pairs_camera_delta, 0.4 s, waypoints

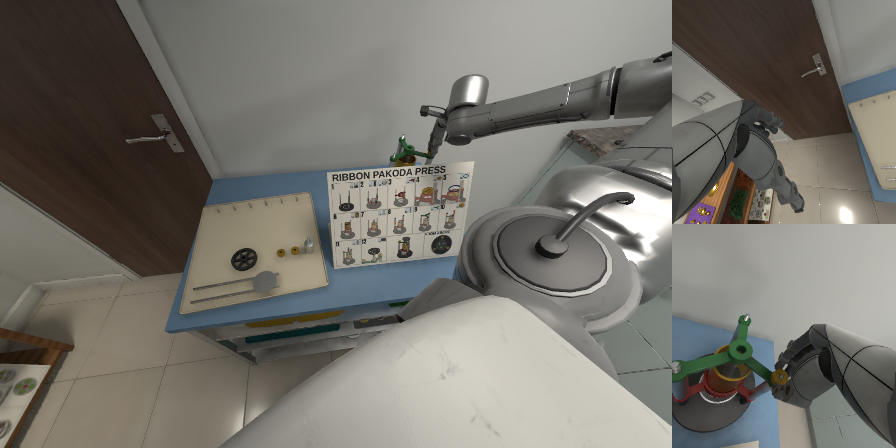R 324 -245 746, 0 64 77, 32 -73 60, 20, tips 16 32 134, 26 68 136, 7 68 135, -11 46 61. L -561 -24 248, 0 64 77, 57 63 -52, 104, tips 9 10 133, 25 -112 135, 7 -113 135, -11 -113 131. Base. Head -35 50. Camera 642, 0 -64 -77

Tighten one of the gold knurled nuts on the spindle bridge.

R: position x=-1 y=+0 z=+0 rotation rx=-0.2 ry=+34.7 rz=+41.8 grip=-15 thumb thumb_x=+1 thumb_y=+10 thumb_z=-2 index index_x=-2 index_y=-6 index_z=-2 middle middle_x=+0 middle_y=-3 middle_z=-1 | L: position x=+0 y=+0 z=+0 rotation rx=+0.1 ry=+0.0 rz=+0.0 | base forward=+0 left=+0 turn_left=+0.0 | head pan=+0.1 tilt=+0.0
